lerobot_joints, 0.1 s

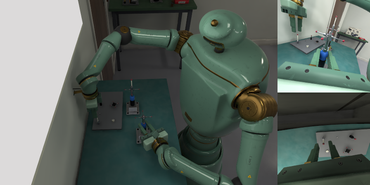R joints 114 21 -119 70 -94 88 -151, 591 -167 99, 0 0 -100, -23 -97 0, 32. L joints 29 35 -43 114 117 -47 131, 406 -7 92, 8 -99 -10, -100 -8 0, 24. Torso joints 311. Base. Camera 665 535 895, -29 -65 -70, -91 41 -1
{"right_j1.pos": 113.5, "right_j2.pos": 21.3, "right_j3.pos": -119.2, "right_j4.pos": 69.6, "right_j5.pos": -93.6, "right_j6.pos": 88.3, "right_j7.pos": -151.2, "right_grip.pos": 29, "left_j1.pos": 29.5, "left_j2.pos": 34.9, "left_j3.pos": -42.6, "left_j4.pos": 114.1, "left_j5.pos": 117.1, "left_j6.pos": -46.8, "left_j7.pos": 130.7, "left_grip.pos": 22, "t1.pos": 311.4, "forward.pos": 0.0, "left.pos": 0.0, "turn_left.pos": 0.0}

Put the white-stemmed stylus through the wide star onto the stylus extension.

{"right_j1.pos": 113.2, "right_j2.pos": 21.4, "right_j3.pos": -119.2, "right_j4.pos": 69.9, "right_j5.pos": -93.8, "right_j6.pos": 87.8, "right_j7.pos": -150.9, "right_grip.pos": 29, "left_j1.pos": 29.5, "left_j2.pos": 34.9, "left_j3.pos": -42.6, "left_j4.pos": 114.0, "left_j5.pos": 117.1, "left_j6.pos": -46.8, "left_j7.pos": 130.6, "left_grip.pos": 0, "t1.pos": 311.3, "forward.pos": 0.0, "left.pos": 0.0, "turn_left.pos": 0.0}
